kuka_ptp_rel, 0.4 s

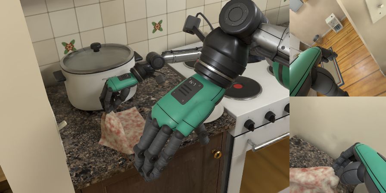R joints -40 61 46 100 82 -32 -14, 449 -573 100, 42 -3 -91, 91 -6 42, 0, tips 15 50 120, 20 56 125, 3 54 124, -12 50 122, -28 52 109. L joints 118 9 -86 84 -102 91 -106, 490 -86 332, 0 0 -100, -100 0 0, 96, tips 15 12 123, 21 -106 124, 4 -106 125, -13 -107 122, -28 -104 102. Torso joints 321. Camera 669 220 669, -34 -77 -54, -90 44 -6

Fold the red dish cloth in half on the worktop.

R: PTP_REL {A1 -0.14, A2 -1.06, A3 0.25, A4 0.54, A5 0.10, A6 0.46, A7 -0.87}
L: PTP_REL {A1 -0.02, A2 -0.02, A3 -0.01, A4 -0.07, A5 -0.01, A6 -0.02, A7 -0.04}
